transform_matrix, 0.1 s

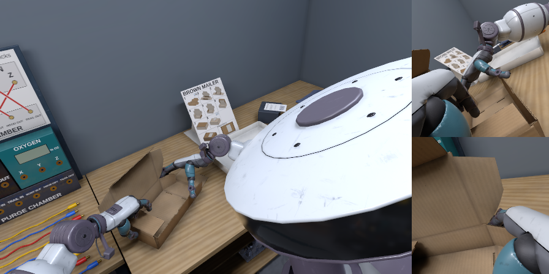R 724 -59 53, -30 70 -64, 95 29 -13, 119, tips 25 -36 139, 30 150 138, 6 149 141. L 643 112 83, 18 -35 -92, -42 82 -39, 49, tips 21 -9 153, 21 -104 155, 9 -54 93. Base. Camera 16 202 808, 70 -42 -57, -56 -82 -9
right matrix: -0.095 0.948 -0.305 0.724 0.647 0.292 0.704 -0.059 0.756 -0.130 -0.641 0.053; gripper: 0.119; thumb: 0.025 -0.036 0.139; index: 0.030 0.150 0.138; middle: 0.006 0.149 0.141
left matrix: -0.888 -0.421 0.185 0.643 -0.459 0.817 -0.349 0.112 -0.004 -0.395 -0.919 0.083; gripper: 0.049; thumb: 0.021 -0.009 0.153; index: 0.021 -0.104 0.155; middle: 0.009 -0.054 0.093
base: 0.000 0.000 0.000

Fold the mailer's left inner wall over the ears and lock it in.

right matrix: -0.081 0.945 -0.317 0.726 0.648 0.292 0.704 -0.058 0.758 -0.149 -0.636 0.054; thumb: 0.023 -0.034 0.140; index: 0.030 0.148 0.139; middle: 0.006 0.148 0.141
left matrix: -0.888 -0.416 0.196 0.642 -0.460 0.806 -0.373 0.115 -0.003 -0.421 -0.907 0.083; gripper: 0.044; thumb: 0.021 -0.010 0.153; index: 0.021 -0.093 0.155
